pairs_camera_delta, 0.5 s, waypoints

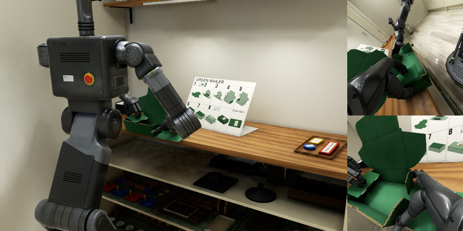R -71 75 1799, -64 47 60, 58 -22 79, 96, tips 15 -37 106, 21 130 106, 4 130 109, -12 130 105, -30 124 84. L -226 8 1891, 22 95 21, -77 3 64, 46, tips 15 -16 125, 23 -77 125, 6 -77 125, -10 -41 62, -22 -40 56. Base. Camera 1367, -3 -97 -25

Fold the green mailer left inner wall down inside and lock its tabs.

R: position x=+1 y=+0 z=-1 rotation rx=+0.1 ry=+0.0 rz=+0.0 thumb thumb_x=+0 thumb_y=+0 thumb_z=+0 index index_x=+0 index_y=+1 index_z=+0 middle middle_x=+0 middle_y=+1 middle_z=+0 ring ring_x=+0 ring_y=+1 ring_z=-1 little little_x=+0 little_y=+0 little_z=-1 | L: position x=-1 y=+0 z=-2 rotation rx=+0.0 ry=+0.0 rz=+0.0 grip=-1 thumb thumb_x=+0 thumb_y=+0 thumb_z=-1 index index_x=+0 index_y=+1 index_z=+0 middle middle_x=+0 middle_y=+0 middle_z=+0 ring ring_x=+0 ring_y=+0 ring_z=+2 little little_x=+1 little_y=+0 little_z=+1
